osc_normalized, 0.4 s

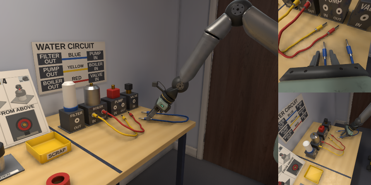R 653 176 21, 56 31 -77, 49 -87 1, 32. Camera 105 876 386, 64 -73 -26, -75 -66 0

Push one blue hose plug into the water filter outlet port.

[0.005, 0.006, -0.026, 0.000, 0.000, 0.000, 0.41]
